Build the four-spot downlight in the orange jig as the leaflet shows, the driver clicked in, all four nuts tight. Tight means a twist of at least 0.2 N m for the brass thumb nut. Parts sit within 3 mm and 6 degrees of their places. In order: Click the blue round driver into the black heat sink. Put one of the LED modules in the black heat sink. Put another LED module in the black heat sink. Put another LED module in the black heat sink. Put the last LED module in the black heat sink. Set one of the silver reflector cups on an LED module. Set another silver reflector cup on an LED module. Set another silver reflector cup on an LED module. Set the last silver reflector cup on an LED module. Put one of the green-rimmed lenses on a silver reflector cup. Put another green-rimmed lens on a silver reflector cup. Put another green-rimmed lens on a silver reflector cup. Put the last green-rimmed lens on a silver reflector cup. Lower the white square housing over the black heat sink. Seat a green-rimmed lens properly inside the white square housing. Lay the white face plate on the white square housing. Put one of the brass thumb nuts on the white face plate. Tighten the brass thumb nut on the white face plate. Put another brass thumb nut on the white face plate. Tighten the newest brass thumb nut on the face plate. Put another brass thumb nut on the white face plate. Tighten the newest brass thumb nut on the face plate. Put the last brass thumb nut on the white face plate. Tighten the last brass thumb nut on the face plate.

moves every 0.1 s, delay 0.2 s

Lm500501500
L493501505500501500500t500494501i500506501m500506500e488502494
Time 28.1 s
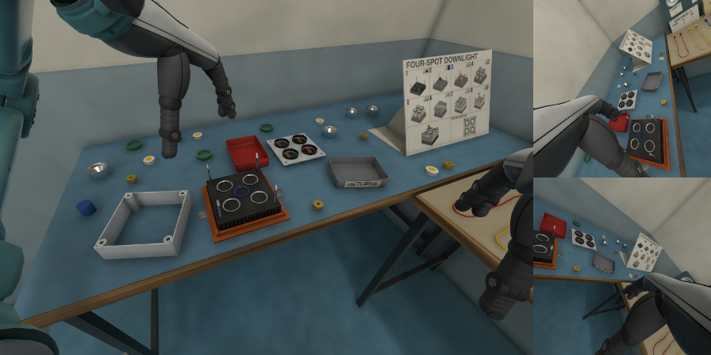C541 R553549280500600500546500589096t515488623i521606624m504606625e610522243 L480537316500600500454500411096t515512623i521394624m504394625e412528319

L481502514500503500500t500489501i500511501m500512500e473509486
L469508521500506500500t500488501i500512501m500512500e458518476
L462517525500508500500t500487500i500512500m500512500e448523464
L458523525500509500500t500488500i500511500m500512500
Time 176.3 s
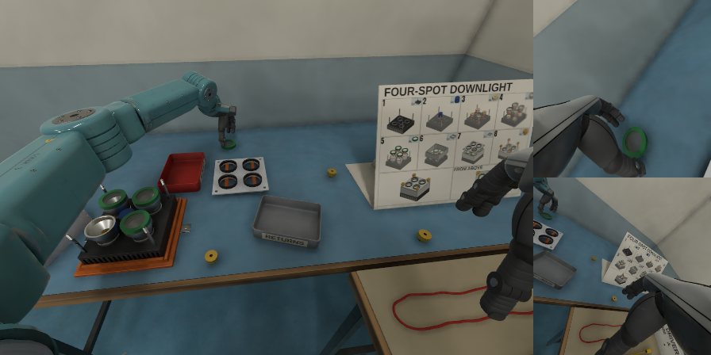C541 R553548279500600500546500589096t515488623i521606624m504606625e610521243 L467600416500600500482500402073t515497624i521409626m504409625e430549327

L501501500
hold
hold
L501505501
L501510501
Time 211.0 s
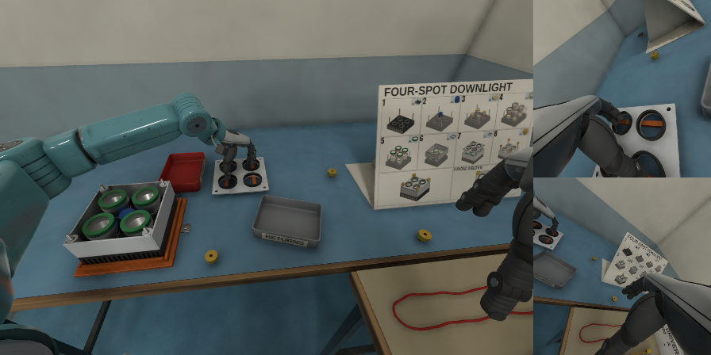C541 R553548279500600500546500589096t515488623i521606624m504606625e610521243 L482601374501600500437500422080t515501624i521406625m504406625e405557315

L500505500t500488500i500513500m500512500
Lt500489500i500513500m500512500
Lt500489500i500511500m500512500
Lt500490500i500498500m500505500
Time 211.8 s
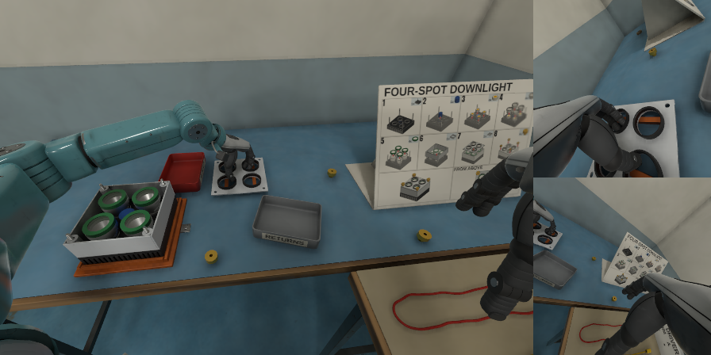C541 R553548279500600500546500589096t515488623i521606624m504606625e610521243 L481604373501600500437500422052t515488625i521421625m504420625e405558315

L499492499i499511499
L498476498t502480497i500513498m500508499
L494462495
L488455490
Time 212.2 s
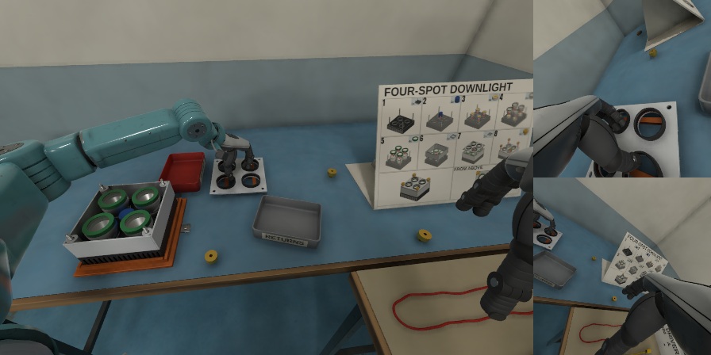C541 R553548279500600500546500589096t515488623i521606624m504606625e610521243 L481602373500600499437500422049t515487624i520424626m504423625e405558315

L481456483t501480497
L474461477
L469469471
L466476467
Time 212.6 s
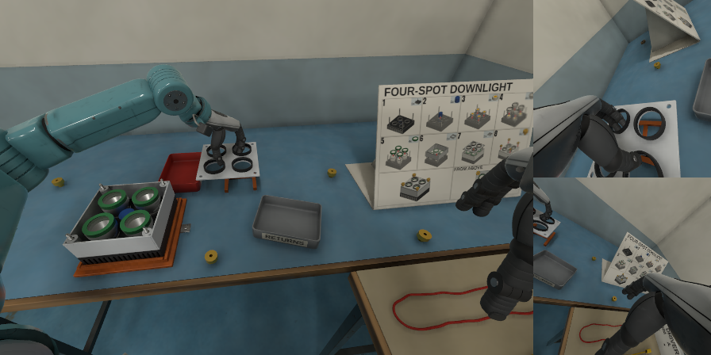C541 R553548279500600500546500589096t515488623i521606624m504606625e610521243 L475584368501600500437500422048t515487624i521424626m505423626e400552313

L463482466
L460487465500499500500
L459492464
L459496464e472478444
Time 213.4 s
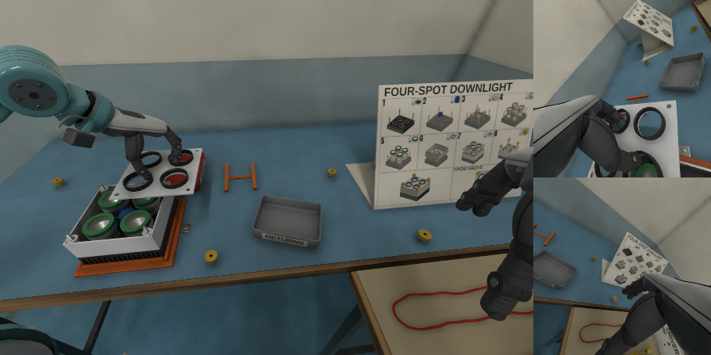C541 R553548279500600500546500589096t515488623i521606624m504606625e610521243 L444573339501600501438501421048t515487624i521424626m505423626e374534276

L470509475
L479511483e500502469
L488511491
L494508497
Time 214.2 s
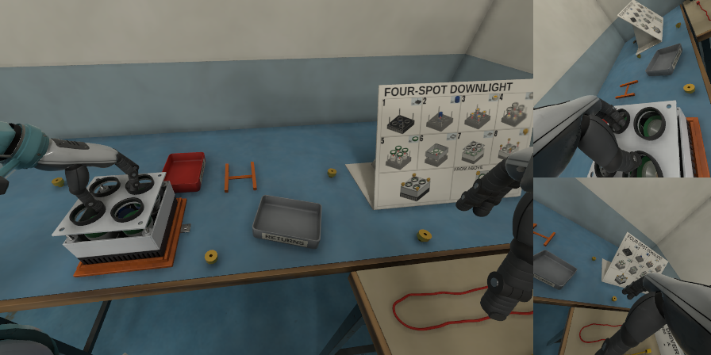C541 R553548279500600500546500589096t515488623i521606624m504606625e610521243 L427579325500600500438500421048t515487624i521424626m505423626e371530247

hold
L500501500
L500503500500499500500
L500504500
L500503500
L500503500
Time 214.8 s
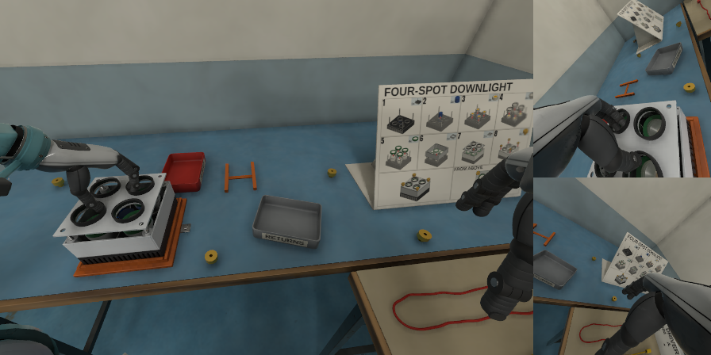C541 R553548279500600500546500589096t515488623i521606624m504606625e610521243 L427580325500600500439500421048t515487624i521424626m505423626e371530247

L500503500
L500502500
L500502500
hold
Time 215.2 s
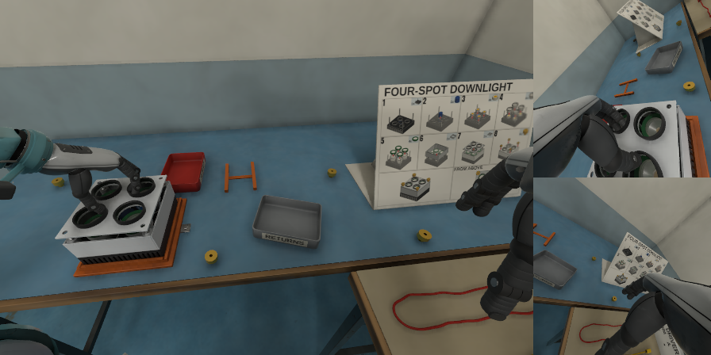C541 R553548279500600500546500589096t515488623i521606624m504606625e610521243 L427581325500600500439500421048t515487624i521424626m505423626e371530247

hold
hold
L499504500
L499507500
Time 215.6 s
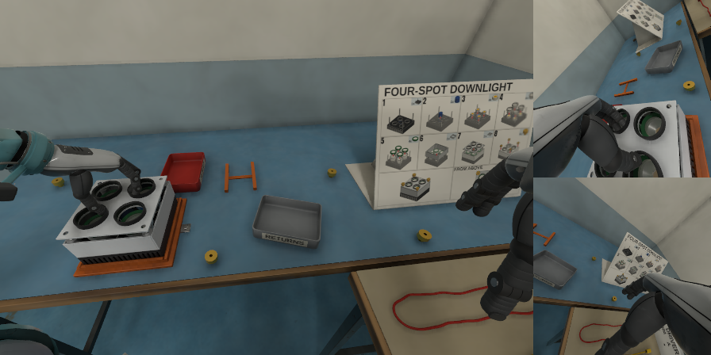C541 R553548279500600500546500589096t515488623i521606624m504606625e610521243 L427581325500600500439500421048t515487624i521424626m505423626e371530247

L500507500
L500505500
hold
hold
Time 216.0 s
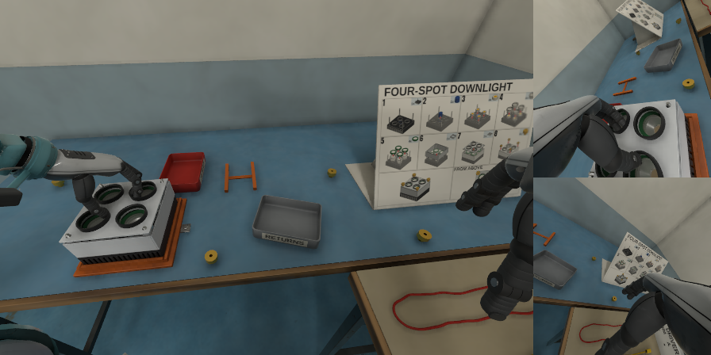C541 R553548279500600500546500589096t515488623i521606624m504606625e610521243 L427584325500600500439500421048t516487624i521424626m505423626e371530247

hold
L500500500t501490499i500507499m500504499
Lt499500500i500501500m500501500
Lt500501500i500499500m500499500
Lt500501500i500498500m500498500
L500500500t500501500i500498500m500497500
Lt500502500i500497500m500497500
Lt500508500i500490500m500491500
hold
Lt499503500
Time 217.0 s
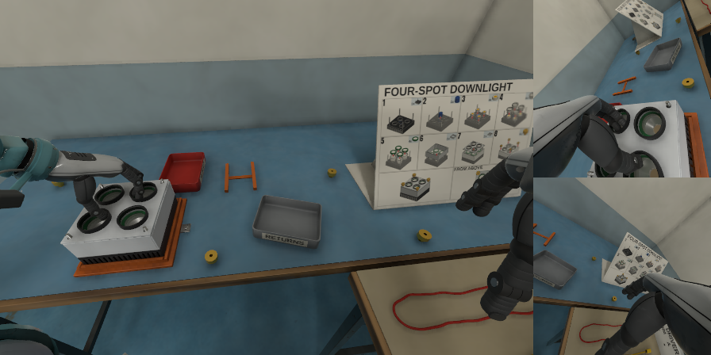C541 R553548279500600500546500589096t515488623i521606624m504606625e610521243 L427584325500600500439500421054t516490625i521421626m505419626e371530247

hold
Lm499500500
L500499500
hold
L500499500
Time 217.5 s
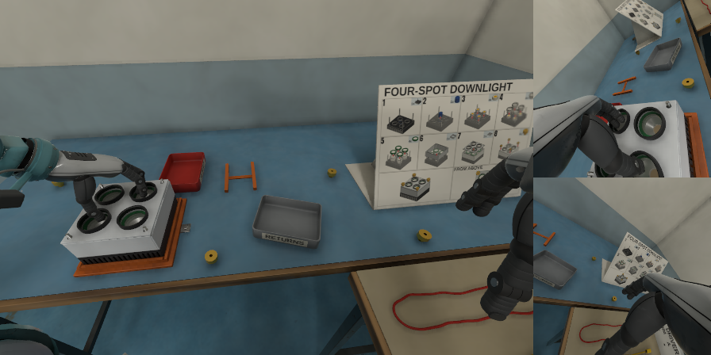C541 R553548279500600500546500589096t515488623i521606624m504606625e610521243 L427584325500600500439500421068t515495625i521412626m504412626e371530248

L500499500
L500499500
L500498500
L500497500
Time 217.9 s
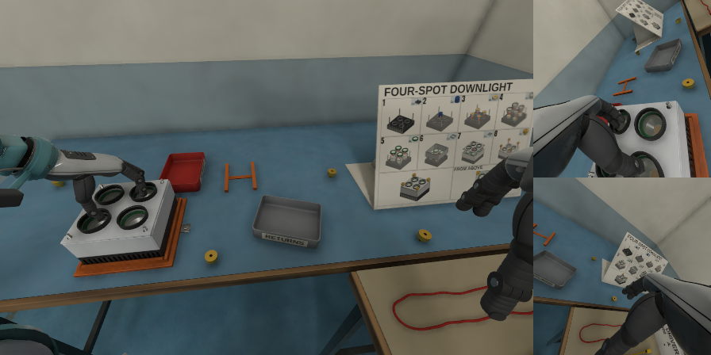C541 R553548279500600500546500589096t515488623i521606624m504606625e610521243 L427584325500600500439500421068t515495625i521411626m504412626e371530247

L503491500500501500500
L507482502500504500500
L515478504500509500500t500495500i500504500m500506500
L523482506500515500500t500490500i500510500m500511500
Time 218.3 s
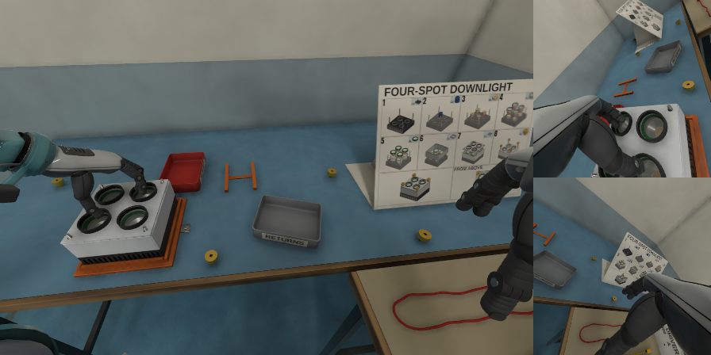C541 R553548279500600500546500589096t515488623i521606624m504606625e610521243 L429580326500600500437500422068t515495625i521411626m504412626e371530249

L529487506500518500500t500490500i500511500m500505500
L531490505500519500500t500497500i500504500m500505500
L531493502500519500500t500497500i500503500
L532495498500520500500i500502499m500503499
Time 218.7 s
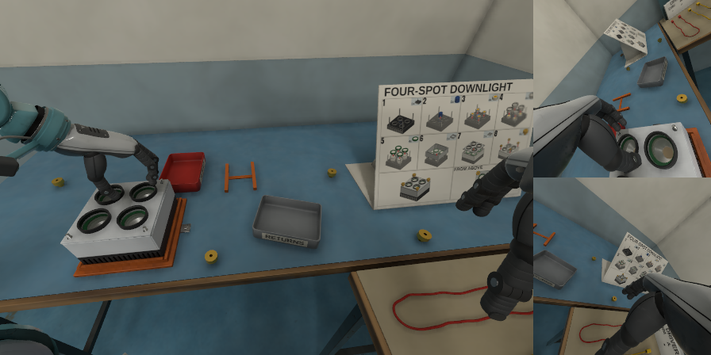C541 R553548279500600500546500589096t515488623i521606624m504606625e610521243 L440573328500600500420500440050t515486625i521421626m504420626e371532262

L531498494500519500500t501492499i500507499m500504499
L531500491499519500500t500499500i500501500m500501500
L530503488499519500500i500498500
L529506485500519500500
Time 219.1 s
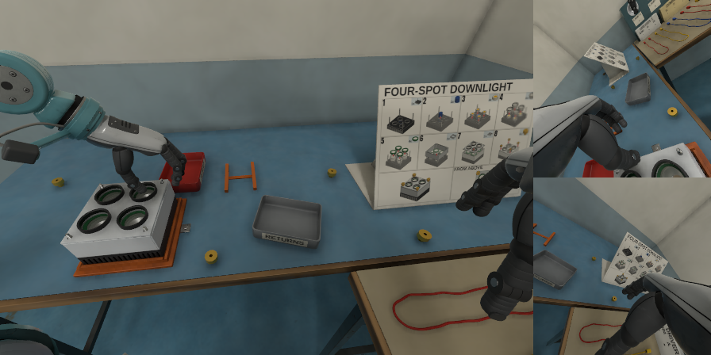C541 R553548279500600500546500589096t515488623i521606624m504606625e610521243 L451572326500600500408500461042t515482624i521426625m504424625e373534273

L526510482500519499500m500499500
L524513481500519499500
L521517480500520500500
L518519480500520500500
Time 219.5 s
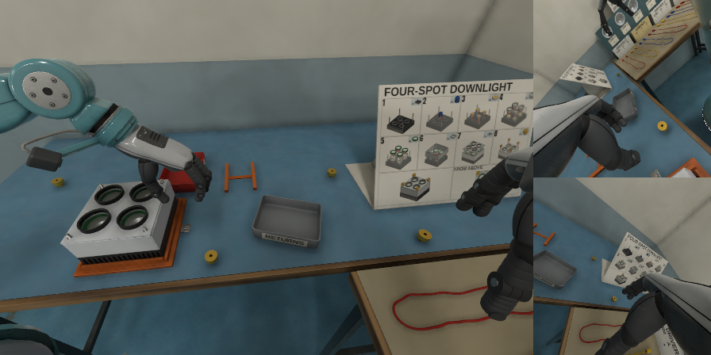C541 R553548279500600500546500589096t515488623i521606624m504606625e610521243 L463575320500600500401500488046t515483625i521422625m504423626e377537284

L515522481500519500500
L512525484500519500500
L509527487499518500500
L506528491499517499500
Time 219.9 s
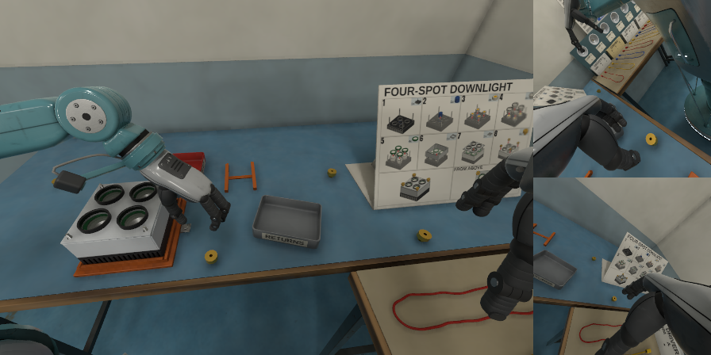C541 R553548279500600500546500589096t515488623i521606624m504606625e610521243 L470584312499600500401499517046t515484625i521422625m504423626e381540292

L504526494500515499500
L502522497500511500500
L501516498500506500500
L500510499
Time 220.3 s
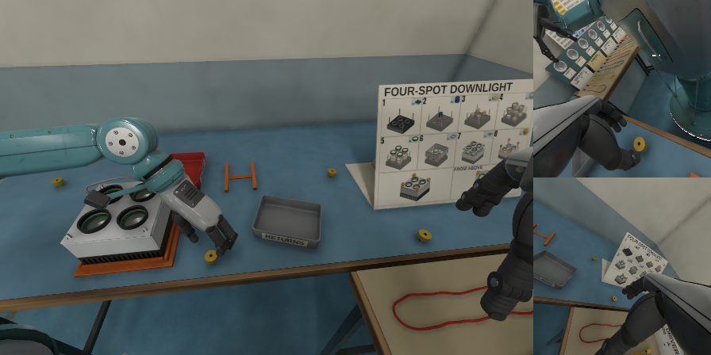C541 R553548279500600500546500589096t515488623i521606624m504606625e610521243 L473596308500600499409500541046t515484625i521422625m504423626e385545298

L499504500
hold
hold
hold
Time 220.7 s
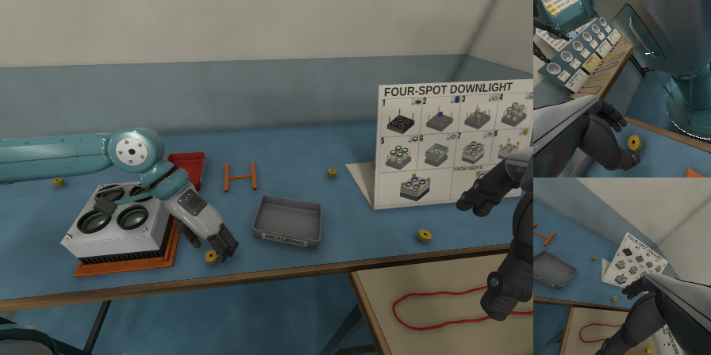C541 R553548279500600500546500589096t515488623i521606624m504606625e610521243 L473599308500600499410501543046t515484625i521422625m504423626e385546298

L499506500
L499511500
L499514501500501501500
L500513501t500497500i500502501m500503500
L500509500501500500500t500491500i500508501m500509500
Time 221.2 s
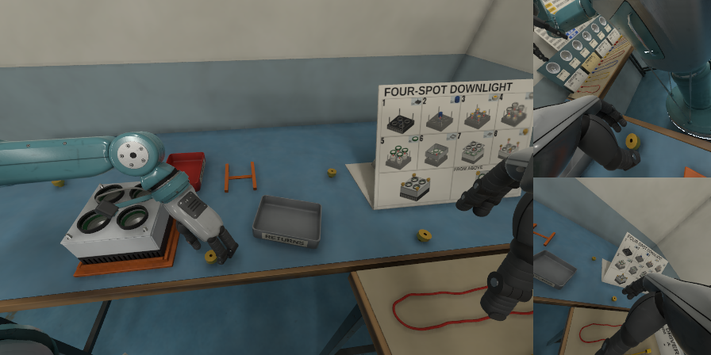C541 R553548279500600500546500589096t515488623i521606624m504606625e610521243 L472601308500600499410500543046t515484625i521422625m504423626e385546298

L499505500t500487500i500512500m500513500
L499503500t500488500i500513500m500512500
Lt500495499i500504499m500502499
Lt500499500i500501500m500502500
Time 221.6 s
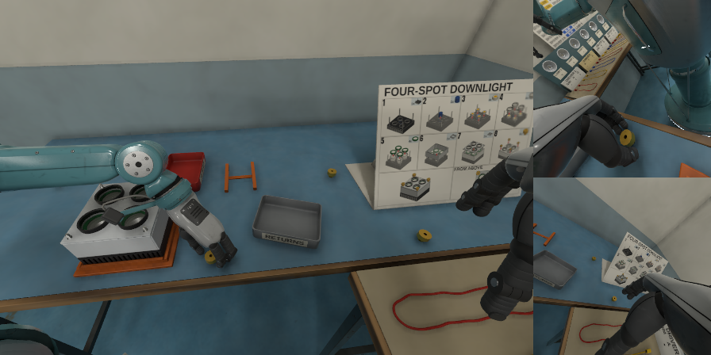C541 R553548279500600500546500589096t515488623i521606624m504606625e610521243 L472605308500600500410500543026t515474625i521432626m504433626e385547298

Lt500496499i500504499m500503499
Lt501490497i500509498m500505499
Lt501485495i500512497m500506498
Lt501485495
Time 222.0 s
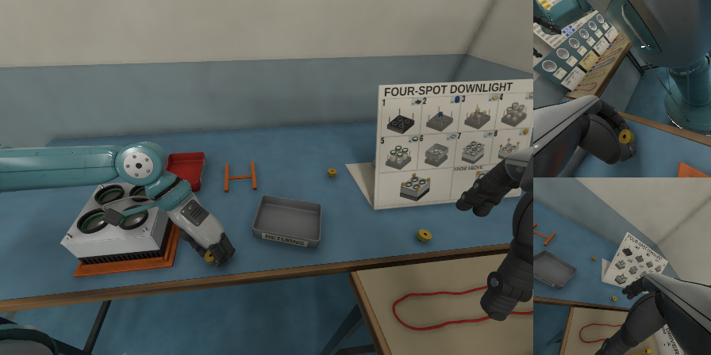C541 R553548279500600500546500589096t515488623i521606624m504606625e610521243 L472606308500600500410500543020t515471624i521435626m504436625e385547298

L499492500500499500500m501506498
L498476500500497500500i499510497
L492462499500495500500
L483455499499492500500
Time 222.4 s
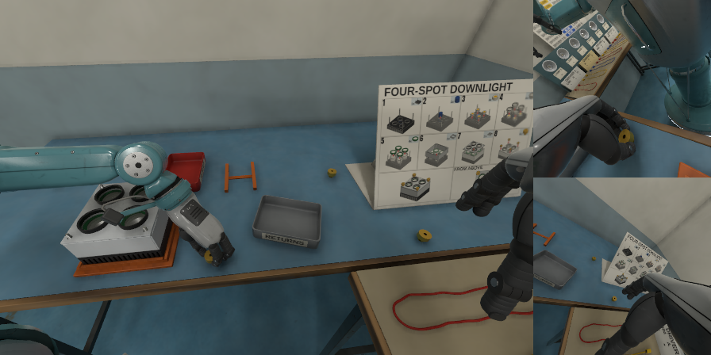C541 R553548279500600500546500589096t515488623i521606624m504606625e610521243 L472603308500600500409500542018t515470624i522437625m504437625e385546297

L473455501499491500500
L465458504500491500500e479485461
L460465505500491500500e482488458
L458472504499491500500e485490458
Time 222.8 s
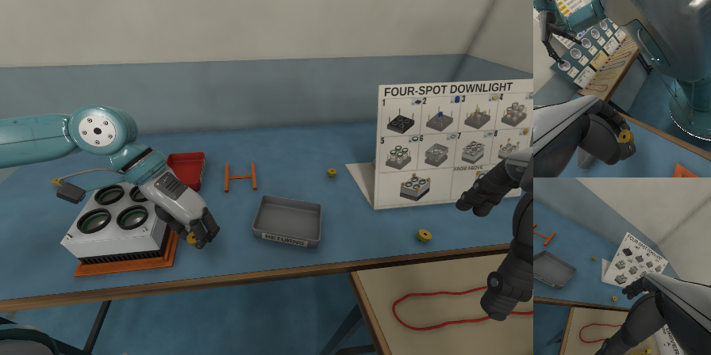C541 R553548279500600500546500589096t515488623i521606624m504606625e610521243 L465587308500600500406500533018t515470624i522437625m504437625e379539289

L462484502499493501500
L472497502500495500500
L484505502500497500500
L493506502
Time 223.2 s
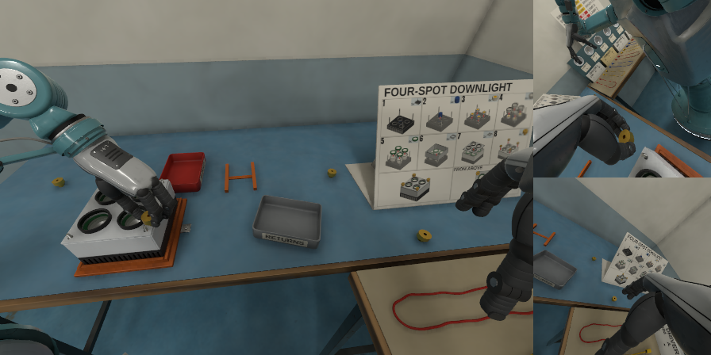C541 R553548279500600500546500589096t515488623i521606624m504606625e610522243 L449575310500600500402500521017t515470624i522437625m504437625e373535272

L498504501
L500502500t502488497i499508497m500505498
Lt502491498i499507498
hold
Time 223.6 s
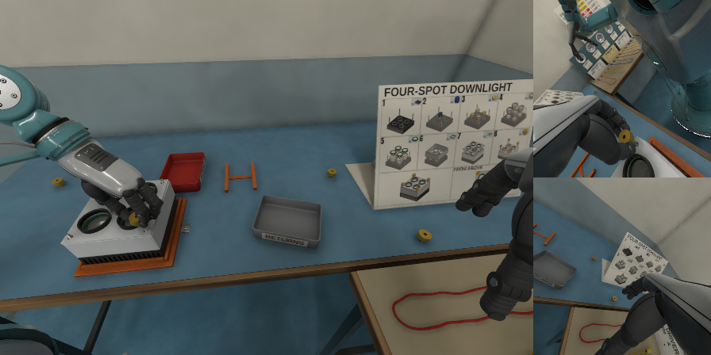C541 R553548279500600500546500589096t515488623i521606624m504606625e610522243 L444577310500600500402500519017t515470624i522437625m504437625e372534267

Lm500504498
Lt501489497m500503499
L499501500
L499503499
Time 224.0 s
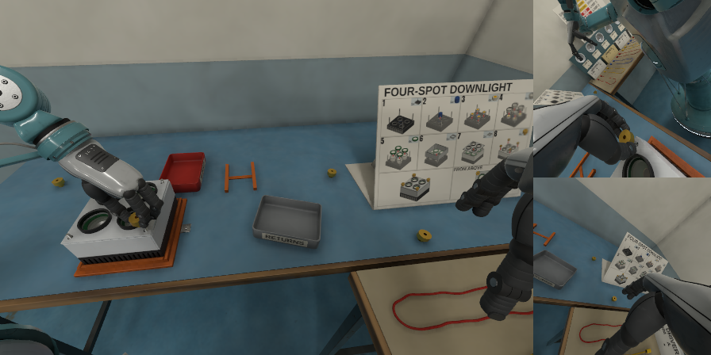C541 R553548279500600500546500589096t515488623i521606624m504606625e610521243 L444577310500600500402500519018t516471624i521437625m504438625e372534267

L499504499
L499504500
L499504501
L500504501
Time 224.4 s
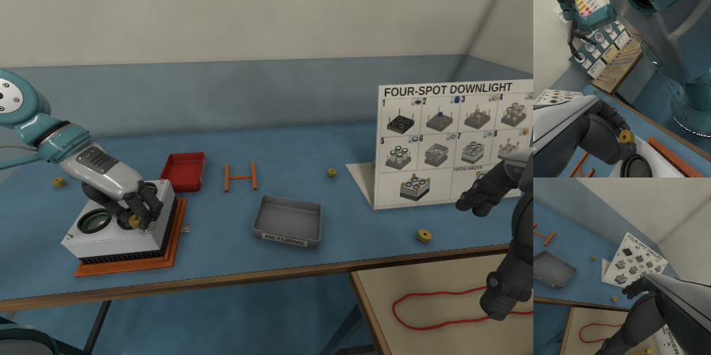C541 R553548279500600500546500589096t515488623i521606624m504606625e610521243 L444579310500600500402500519018t516470624i521437625m504437625e372534267

L500503500
L500502500
Lt500489497m500504499
Lt500487496i499508497m500504498
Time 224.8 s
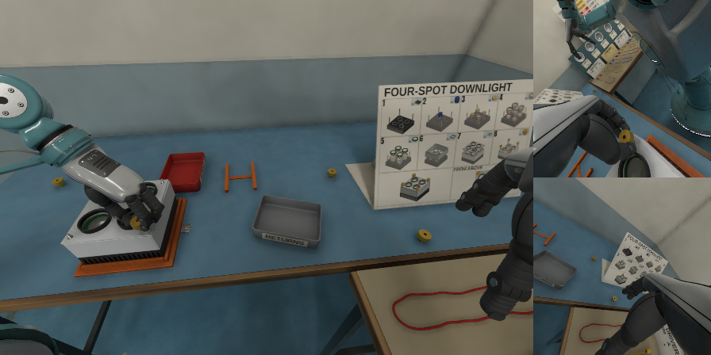C541 R553548279500600500546500589096t515488623i521606624m504606625e610521243 L444580310500600500402500519018t516470624i521437625m504437625e372534267

Lt501486496i499509497m500505498
Lt501485496i500510497
hold
L500501499
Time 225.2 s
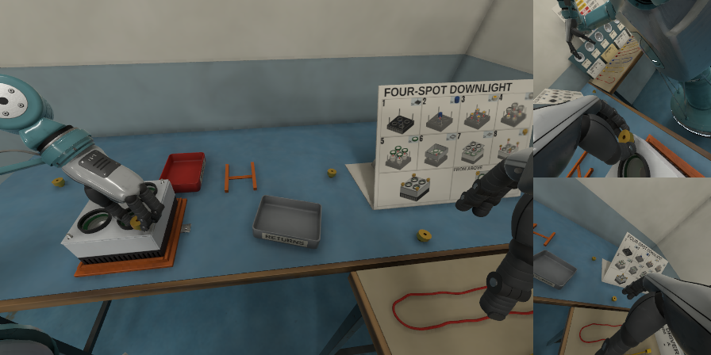C541 R553548279500600500546500589096t515488623i521606624m504606625e610522243 L444580310500600500402500519017t516470624i521437625m504438625e372534267

L499501498
hold
L501501499
L501501500
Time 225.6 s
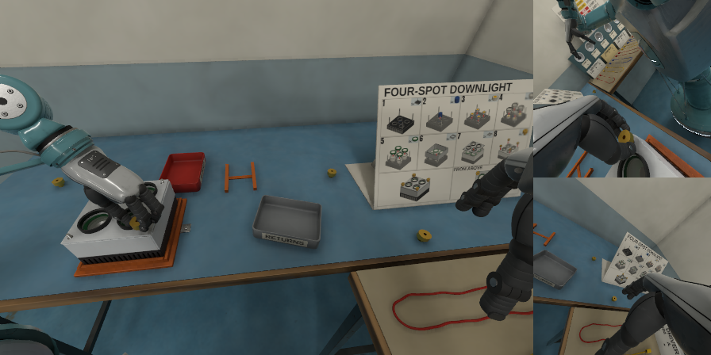C541 R553548279500600500546500589096t515488623i521606624m504606625e610521243 L444580310500600500402500519017t515470624i522438625m504438625e372534266

L501501501
L501501502
L500501502
L499501502
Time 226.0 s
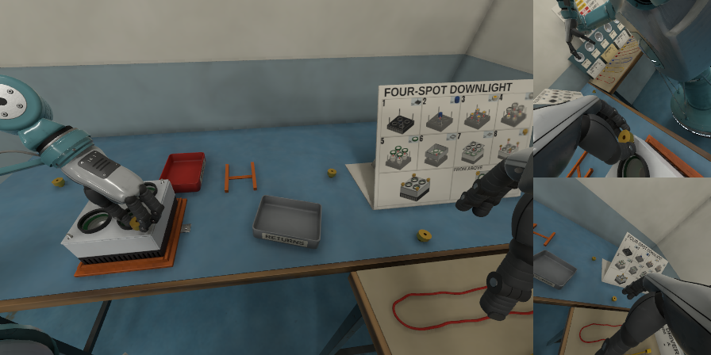C541 R553548279500600500546500589096t515488623i521606624m504606625e610522243 L444580310500600500402500519017t515470624i522438625m504438625e372534267

hold
L498501500
hold
L499501499
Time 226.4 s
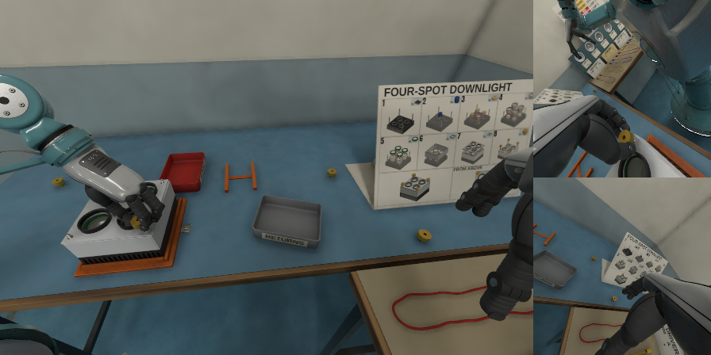C541 R553548279500600500546500589096t515488623i521606624m504606625e610521243 L444580310500600500402500519017t515470624i522438625m504438625e372534267

L501501498
hold
L501501500
hold
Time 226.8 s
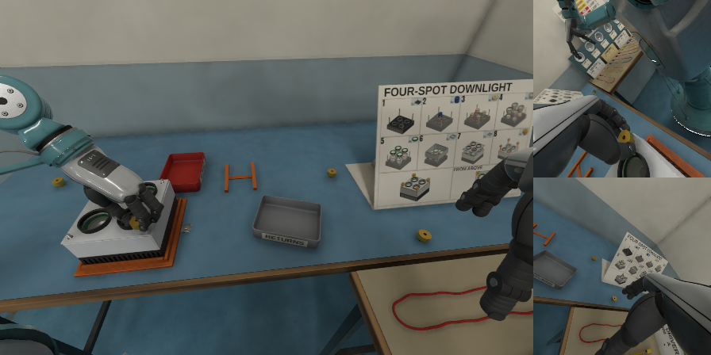C541 R553548279500600500546500589096t515488623i521606624m504606625e610521243 L444580310500600500402500519017t515470624i522438625m504438625e372534266

hold
hold
L500502501
hold
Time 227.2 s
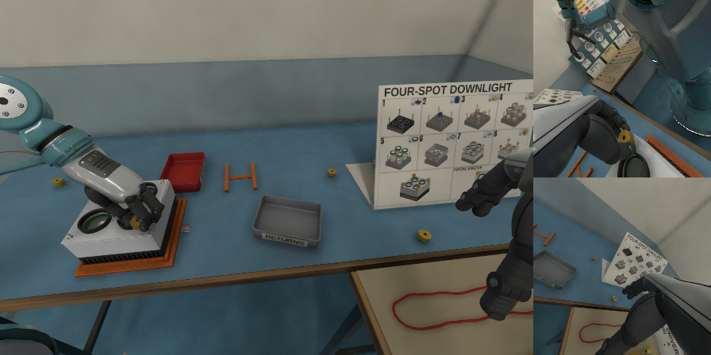C541 R553548279500600500546500589096t515488623i521606624m504606625e610522243 L444580310500600500402500519017t515470624i522438625m504438625e372534267

L500503501
hold
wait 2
L500501500
L501501500
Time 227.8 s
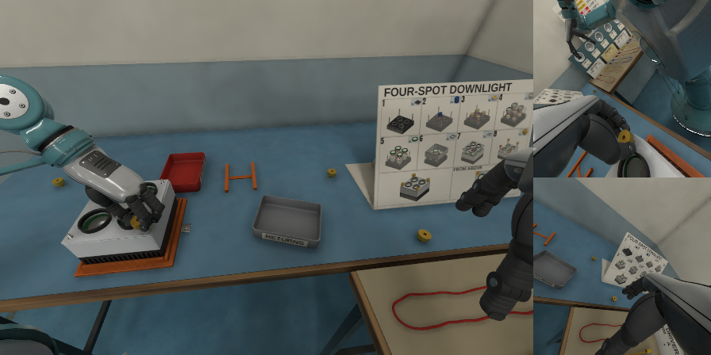C541 R553548279500600500546500589096t515488623i521606624m504606625e610522243 L444580310500600500402500519017t515470624i522438625m504438625e372534267

L502501500
L501502500
hold
L500503500
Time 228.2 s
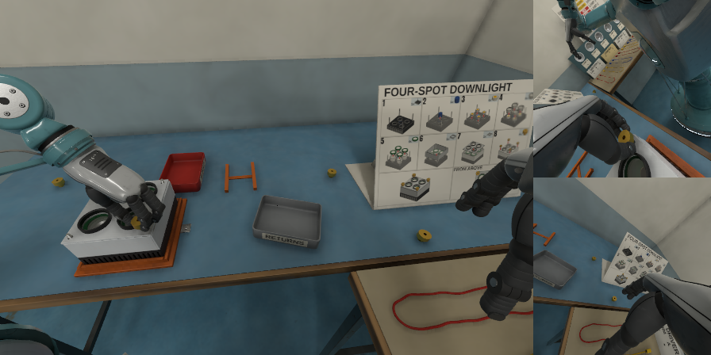C541 R553548279500600500546500589096t515488623i521606624m504606625e610522243 L444580310500600500402500519017t515470624i522438625m504438625e372534267

L500504500
hold
hold
L501501500
L501500501
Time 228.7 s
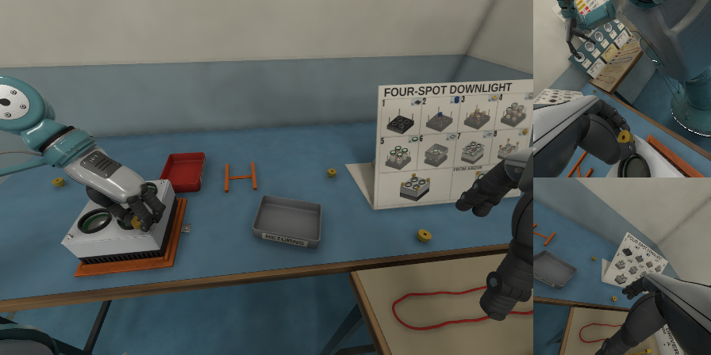C541 R553548279500600500546500589096t515488623i521606624m504606625e610522243 L444580310500600500402500519017t515470624i522438625m504438625e372534267

L501500501
L501500500
Lt502487497i499507498m501504499
L500501500t501490497i499505498
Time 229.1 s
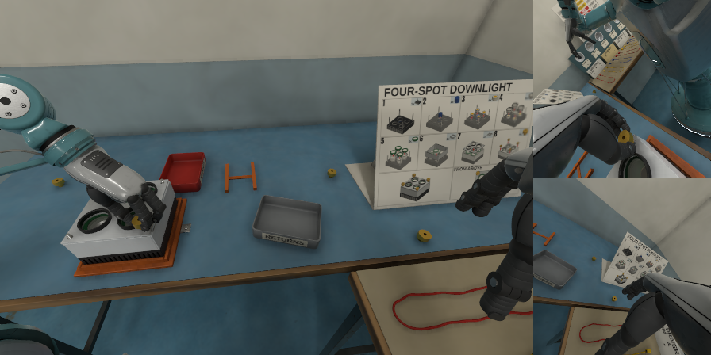C541 R553548279500600500546500589096t515488623i521606624m504606625e610521243 L445580310500600500402500519017t515470624i522438625m504438625e372534267

L500502500m501504499
Lt501491498i499505499m500504499
L500501500
Lt501490497i499506498m500504498
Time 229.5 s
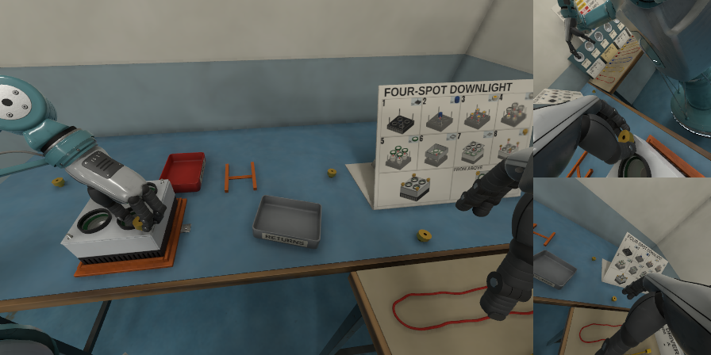C541 R553548279500600500546500589096t515488623i521606624m504606625e610521243 L445581310500600500402500519018t516470624i522437625m504437625e372534268

Li499506498
Lt501492498i499505499
Lt501491498i500505499
Lt500490497i500506498
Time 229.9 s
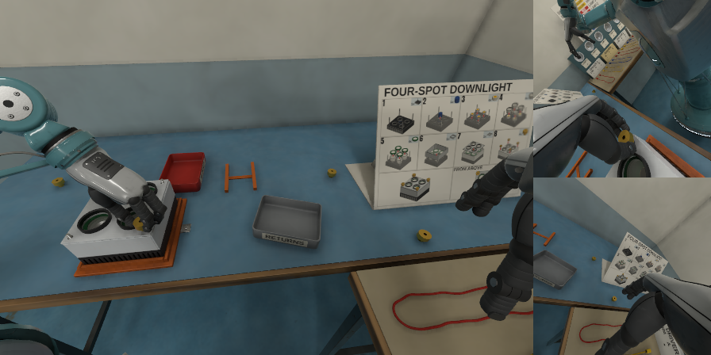C541 R553548279500600500546500589096t515488623i521606624m504606625e610521243 L445581310500600500402500519018t516470624i521437625m504437625e372534267

L500501500
L500502500t500495499i499503499m500502499
Lt501500500i500500501m500501500
Lt500501500i500498500m500499500
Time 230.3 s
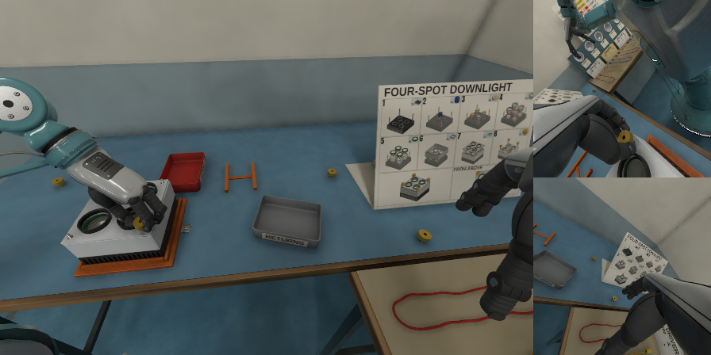C541 R553548279500600500546500589096t515488623i521606624m504606625e610521243 L445581310500600500402500519017t516470624i521437625m504437625e372534267

Lt500502500i500498500m500498500
Lt500502500i500497500m500497500
Lt500503500i500497500m500497500
Lt500508500i500491500m500491500
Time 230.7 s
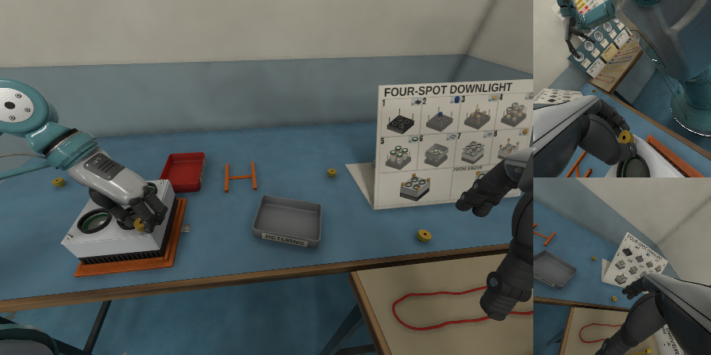C541 R553548279500600500546500589096t515488623i521606624m504606625e610521243 L445581310500600500402500519022t516472624i521435626m504435625e372534267

Lt499513500i500487500m500487500
Lt499510500
hold
hold
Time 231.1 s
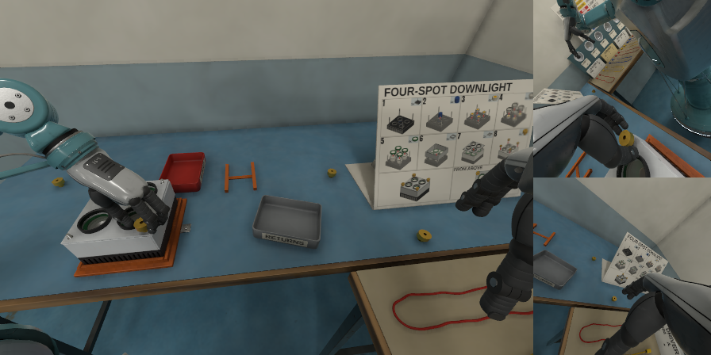C541 R553548279500600500546500589096t515488623i521606624m504606625e610521243 L445581310500600500402500519038t516480624i521426626m504427625e372534267

Lt500501500
hold
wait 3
L507500499
L514500500
